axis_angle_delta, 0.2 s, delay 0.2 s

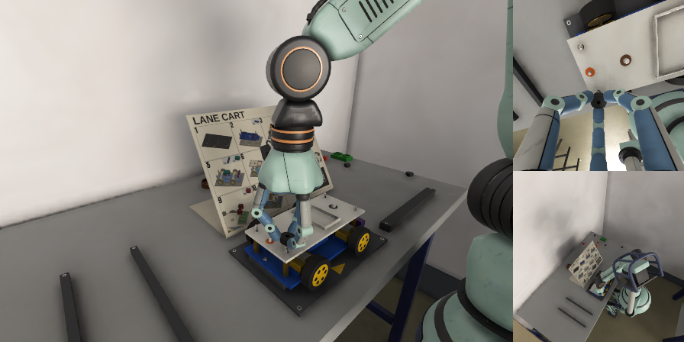R 215 226 111, 0 0 -100, -75 -66 0, 19, tips 0 -17 146, 15 9 146, -16 9 146. Base. Camera -20 488 360, 71 -60 -37, -64 -77 0

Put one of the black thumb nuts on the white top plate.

position: 0.0 0.1 -0.7; rotation: 0.00 -0.02 1.00 1.1; gripper: 0.4; thumb: 0.0 1.0 -0.5; index: -1.2 -0.7 -0.7; middle: 1.2 -0.7 -0.7
base: 0.0 0.0 0.0
